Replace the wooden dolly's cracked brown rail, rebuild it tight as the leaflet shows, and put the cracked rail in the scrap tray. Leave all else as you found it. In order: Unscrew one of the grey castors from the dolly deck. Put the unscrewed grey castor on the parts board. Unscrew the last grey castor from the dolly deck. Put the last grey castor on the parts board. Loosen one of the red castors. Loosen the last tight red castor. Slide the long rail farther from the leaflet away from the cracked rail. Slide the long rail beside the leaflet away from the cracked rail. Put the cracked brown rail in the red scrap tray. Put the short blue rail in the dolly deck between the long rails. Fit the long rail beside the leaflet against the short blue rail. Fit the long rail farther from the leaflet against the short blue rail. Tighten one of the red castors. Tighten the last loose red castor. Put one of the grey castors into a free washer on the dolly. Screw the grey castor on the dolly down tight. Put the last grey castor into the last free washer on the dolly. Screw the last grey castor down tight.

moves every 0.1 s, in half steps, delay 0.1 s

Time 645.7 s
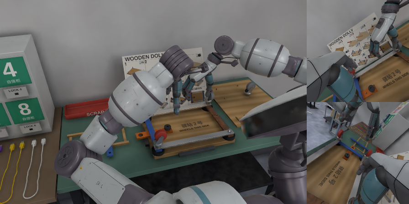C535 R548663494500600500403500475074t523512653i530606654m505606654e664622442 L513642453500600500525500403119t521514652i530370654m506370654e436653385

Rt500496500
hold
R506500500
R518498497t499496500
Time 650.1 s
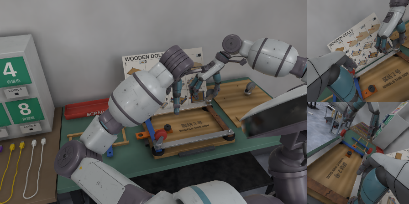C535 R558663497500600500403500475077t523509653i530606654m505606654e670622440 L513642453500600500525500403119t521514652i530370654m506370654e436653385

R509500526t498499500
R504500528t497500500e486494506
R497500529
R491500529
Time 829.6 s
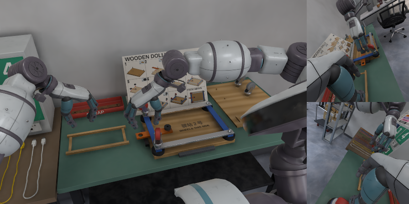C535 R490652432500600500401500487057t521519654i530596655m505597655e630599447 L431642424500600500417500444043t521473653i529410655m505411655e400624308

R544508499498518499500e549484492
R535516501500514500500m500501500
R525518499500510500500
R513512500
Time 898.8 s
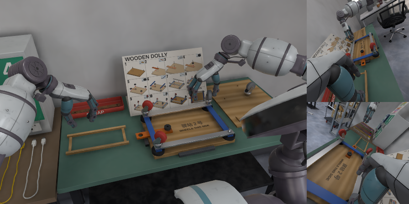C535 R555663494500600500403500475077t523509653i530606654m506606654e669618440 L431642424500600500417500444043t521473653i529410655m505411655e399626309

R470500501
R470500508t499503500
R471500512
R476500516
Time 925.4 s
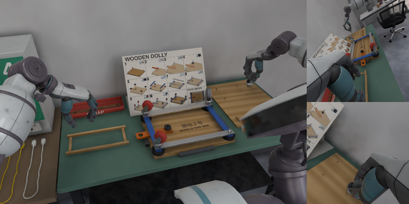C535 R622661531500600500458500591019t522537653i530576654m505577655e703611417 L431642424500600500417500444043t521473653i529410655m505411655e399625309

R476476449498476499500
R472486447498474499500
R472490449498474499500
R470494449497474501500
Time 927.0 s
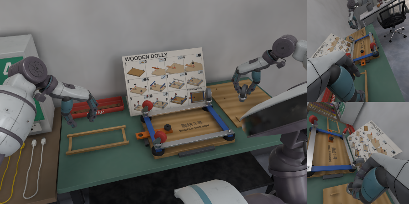C535 R598655488500600501408500538019t522537653i530576654m505577655e710612410 L431642424500600500417500444043t521473653i529410655m505411655e399625309

R469500451498472499500
R469502451498472499500
R468502448498474499500e496498507
R466500448497474501500
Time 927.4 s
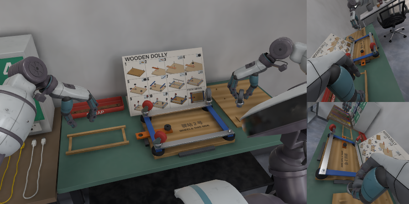C535 R591656478500600500402500520019t522537653i530576654m505577655e709613411 L431642424500600500417500444043t521473653i529410655m505411655e399625309

R466500448500474500500
R468500448500472500500
R470500447498474499500
R470500447497474501500e488494511
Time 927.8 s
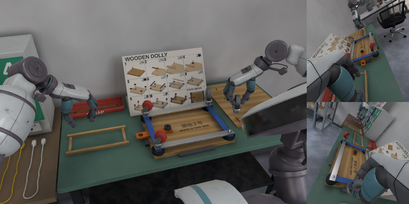C535 R585656467500600500400500501019t522537653i530576654m505577655e707613414 L431642424500600500417500444043t521473653i529410655m505411655e399625309

R470500449497474501500
R470502449500474500500
R468510448500474500500
R475512459498478499500
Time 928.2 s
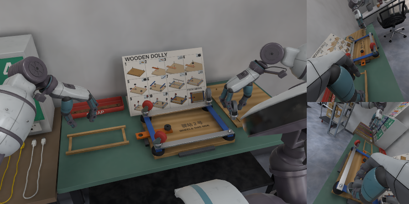C535 R579656458500600500401500485019t522537653i530576654m505577655e705612416 L431642424500600500417500444043t521473653i529410655m505411655e399625308

R486514477498488499500
R494514492498496499500
R497516495499498497500
R497516495499496497500
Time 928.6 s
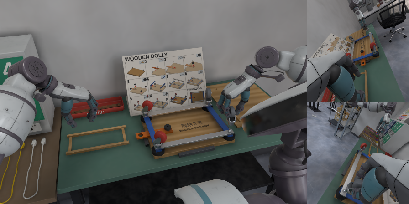C535 R577659453501600500403501477019t522537653i530576654m505577655e703614418 L431642424500600500417500444043t521473653i529410655m505411655e399625308

R495516494t500527491i500485495
R495516494
R496516492501498498500
R497512495e497498503
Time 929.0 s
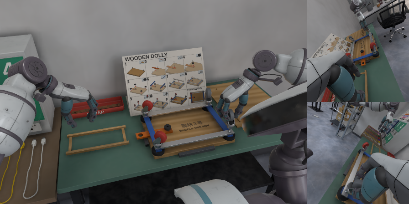C535 R576663452502600499403502475019t522537653i530576654m505577655e702615419 L431642424500600500417500444043t521473653i529410655m505411655e399625308

R499506497
hold
hold
hold
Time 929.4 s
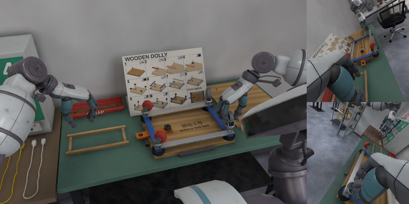C535 R575664452503600500403502475019t522537653i530576654m505577655e701615419 L431642424500600500417500444043t521473653i529410655m505411655e399626309

R503500499501500504500
R505502497502500507500
R509502497501500509500
R508498496501500509500
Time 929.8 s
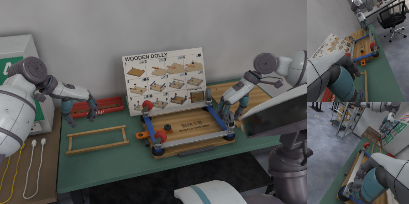C535 R576664451500600500403500475019t522537653i530576654m505577655e703616418 L431642424500600500417500444043t521473653i529410655m505411655e399626309

R505498497
hold
hold
hold
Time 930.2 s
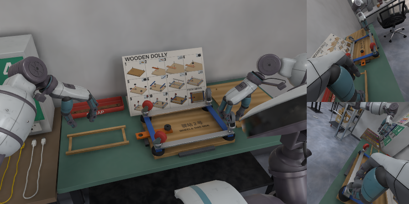C535 R577664451496600501403497475019t522537653i530576654m505577655e705617416 L431642424500600500417500444043t521473653i529410655m505411655e399626309

R498500499
R497500501
R497500501
R497502501
hold
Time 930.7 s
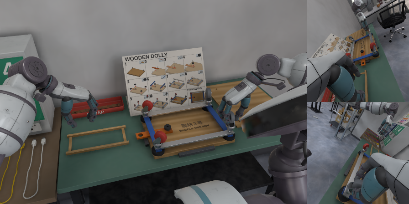C535 R576664451496600501403497475019t522537653i530576654m505577655e705617416 L431642424500600500417500444043t521473653i529410655m505411655e399626309

R500504500i499486495m501488495
Rt504525491i499485495m501489496
hold
hold
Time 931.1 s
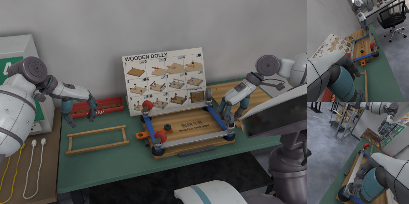C535 R576665451496600501403497475013t521541652i530574653m505576654e705617416 L431642424500600500417500444043t521473653i529410655m505411655e399626309

hold
R501500498501500503500
R503502499503500505500
R505504497502500507500
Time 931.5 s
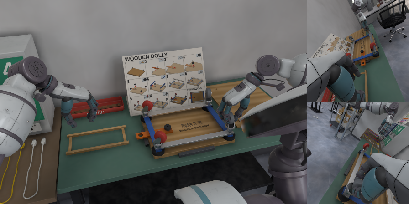C535 R576665451495600501403496475013t522541652i530574654m505575655e706618415 L431642424500600500417500444043t521473653i529410655m505411655e399626309

R503504497500502506500
R503502499499516504500
R501500498500530500500e519486479
R501500498500540500500 Le500498500
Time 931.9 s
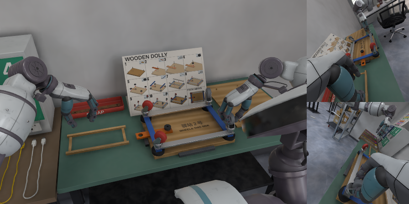C535 R577666451492600502402493482013t522541652i530574654m505575655e709618412 L431642424500600500417500444043t521473653i529410655m505411655e399625309

R501500498502542501500e520488477
R501500498500542500500
R499500497500540500500
R501500498500540500500
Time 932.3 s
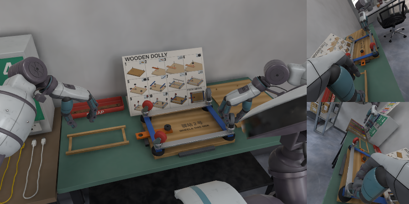C535 R577666451494600504400493507013t521541652i530573654m506575655e711616409 L431642424500600500417500444043t521473653i529410655m505411655e399626309

R501500498502542501500
R499500497502542501500
R498500499502542501500e504490495
R498500499500542500500
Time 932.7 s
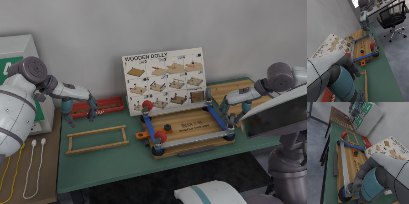C535 R577666451495600506408493538013t521541652i530573654m506575655e714615406 L431642424500600500417500444043t521473653i529410655m505411655e399626309

R500500500500542500500
R500502500500540500500
R500500500500540500500t502525491
R498500499501542498500
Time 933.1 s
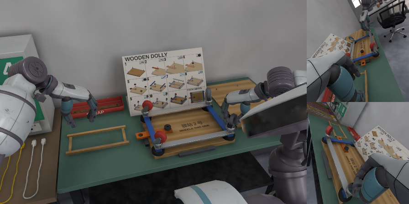C535 R577666451496600507420493560013t522541652i530573654m506575655e713614407 L431642424500600500417500444043t521473653i529410655m505411655e399625309

R498500499503542499500e478486523
R498500499503540499500
R498500499500540500500
R500500500500542500500
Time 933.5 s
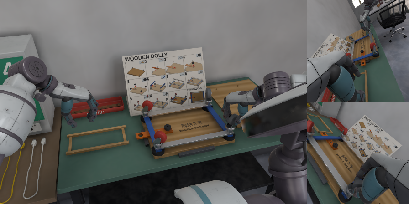C535 R577666450499600508444493582013t521541652i530573654m506575655e708612412 L431642424500600500417500444043t521473653i529410655m505411655e399625309

R498500499501542498500
R498500499501542498500e455482538
R498500499501540498500
R498500499501540498500
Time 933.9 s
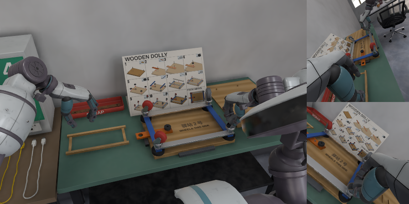C535 R577666450501600508470493595013t521541652i530573654m506575655e700610419 L431642424500600500417500444043t521473653i529410655m505411655e399625309

R498500499501542498500
R498500499499542497500e446482540
R497500501499540497500 Le500502500
R497500501501540498500e445484535
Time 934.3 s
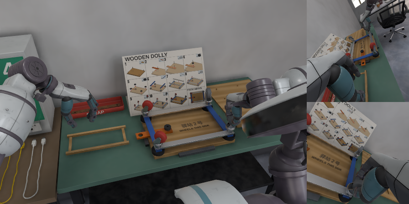C535 R577666450503600507495493600013t521541652i530573654m506575655e693608425 L431642424500600500417500444043t521473653i529410655m505411655e399625309

R498500499501542498500
R497502501501542498500e444476531
R498502499499542497500e442456526
R498502499499540497500e442434518 Le499504502
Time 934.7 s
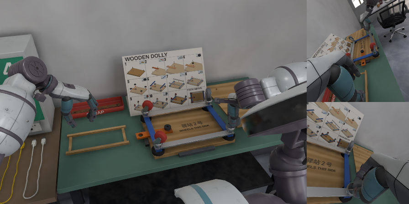C535 R577666450504600506524493597013t520541652i530573654m506576655e682605431 L431642424500600500417500444043t521473653i529410655m505411655e399625309

R497502501499540497500e442426511
R497500501499542497500e442436511
R497500501499542497500e443442509
R497500501500542500500e446448506
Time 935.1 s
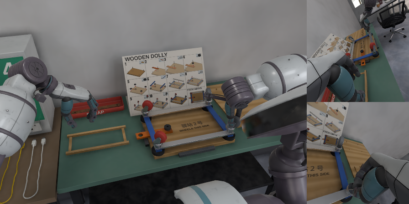C535 R577666450506600504550493586013t520541652i530573654m506576655e671592434 L431642424500600500417500444043t521473653i529410655m505411655e399626309

R497500501500538500500
R497500501499524497500
R499500502499510497500
hold
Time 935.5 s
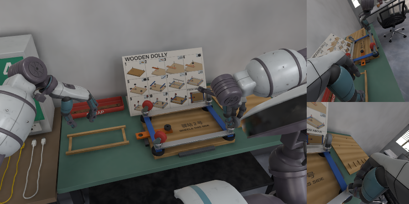C535 R577666450507600503570493571013t520541652i530573654m505576655e663586436 L431642424500600500417500444043t521473653i529410655m505411655e399626309

hold
R499498502
R499496502
R499494502
R500492500
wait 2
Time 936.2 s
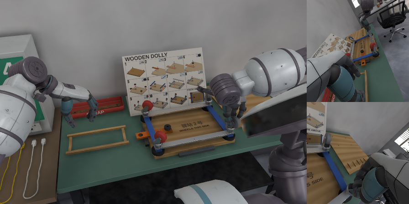C535 R577666450508600502570493571013t520541652i530573654m506576655e663586436 L431642424500600500417500444043t521473653i529410655m505411655e399626309

R499496502t502513497i500493498m500494498
R499500502t499500500i500499500m500499500e499494497
Rt500499500i500501500m500501500
hold
Rt500500499i500501499m500501499
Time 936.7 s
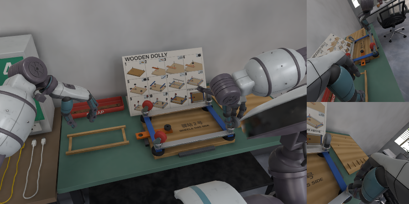C535 R577666450508600503571493570017t520538653i530574654m505577656e663585435 L431642424500600500417500444043t521473653i529410655m505411655e399626309

Ri500501500m500501500
Rt501496500i500505500m500506500
R500500500499500502500t501492500i500510500m500509499
R503494503498500506500t502488500i500513500m500511499
R508486507498500508500t501488501i500513501m500510500
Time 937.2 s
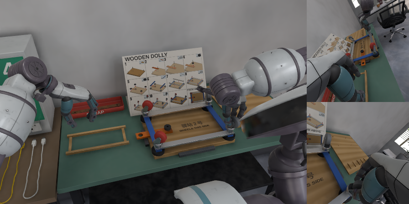C535 R576666450507600502571493571030t521533653i530582654m505584655e664586435 L431642424500600500417500444043t521473653i529410655m505411655e399626309

R510480509497502510500t501489501i500512501m500510500
R507480511497502510500t500489501i500512501m500510500
R500488519498496508500t500489500i500512500m501511500
R495496530499492504500t500489500i500511500m501511500
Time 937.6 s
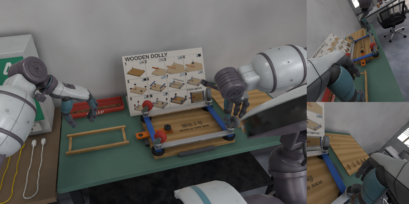C535 R578663452501600500571499570054t521520654i530595655m505595655e668586433 L431642424500600500417500444043t521473653i529410655m505411655e399626309

R493502536500490500500e504500499
R493502536500490500500m500504500
R498500533502490501500
R503500530502490501500
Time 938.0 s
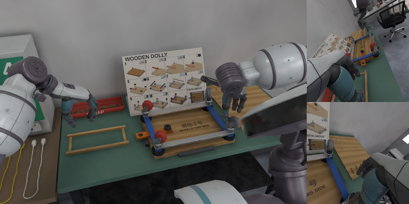C535 R576662459500600500566500575076t521510654i530606655m506606655e671587432 L431642424500600500417500444043t521473653i529410655m505411655e399626309

R508500530502490501500
R512500529500490500500
R515500526500488500500
R519498520500488500500
